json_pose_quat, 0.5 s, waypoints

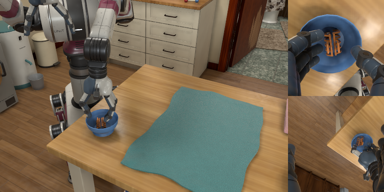R 539 -101 329, 0 0 -100, 0 100 0, 126, tips 0 -75 145, 23 74 147, 0 74 147, -23 74 147. L 719 15 76, 9 -9 -99, -26 -96 6, 43, tips 0 33 146, 23 -26 146, 0 -27 147, -23 -34 147. Camera 1471 -35 643, -80 23 -56, 27 96 0
{"right": {"position": [0.539, -0.101, 0.329], "rotation": [0.000, 0.000, 1.000, 0.000], "gripper": 0.126, "thumb": [0.000, -0.075, 0.145], "index": [0.023, 0.074, 0.147], "middle": [0.000, 0.074, 0.147], "ring": [-0.023, 0.074, 0.147]}, "left": {"position": [0.719, 0.015, 0.076], "rotation": [0.037, 0.990, -0.131, 0.049], "gripper": 0.043, "thumb": [0.000, 0.033, 0.146], "index": [0.023, -0.026, 0.146], "middle": [0.000, -0.027, 0.147], "ring": [-0.023, -0.034, 0.147]}}

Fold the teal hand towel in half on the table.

{"left": {"position": [0.720, 0.016, 0.128], "rotation": [0.037, 0.990, -0.131, 0.048], "gripper": 0.039, "thumb": [0.000, 0.029, 0.146], "index": [0.023, -0.028, 0.147], "ring": [-0.023, -0.028, 0.147]}}
